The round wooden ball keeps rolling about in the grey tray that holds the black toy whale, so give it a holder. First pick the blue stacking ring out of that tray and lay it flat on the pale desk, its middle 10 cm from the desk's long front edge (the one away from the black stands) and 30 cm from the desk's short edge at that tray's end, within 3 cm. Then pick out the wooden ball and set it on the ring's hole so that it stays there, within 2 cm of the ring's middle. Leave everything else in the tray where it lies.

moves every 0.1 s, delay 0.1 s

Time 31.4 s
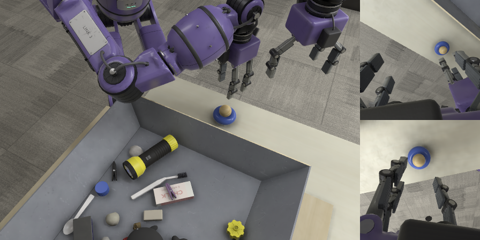C552 R538648400500600500442500581060e465618370 L571617379500600500405500470128e595592451

hold
hold
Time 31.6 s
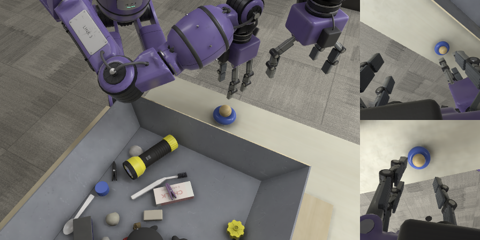C552 R538648400500600500442500581060e465618370 L571617379500600500405500470128e595592451

hold
hold
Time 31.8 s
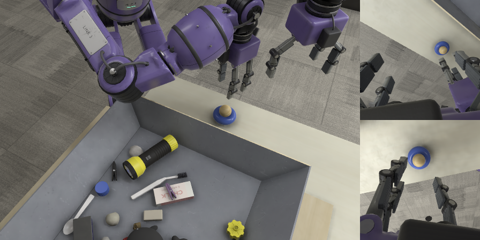C552 R538648400500600500442500581060e465618370 L571617379500600500405500470128e595592451

hold
hold
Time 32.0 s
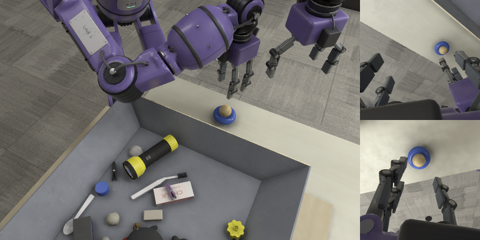C552 R538648400500600500442500581060e465618370 L571617379500600500405500470128e595592451

done
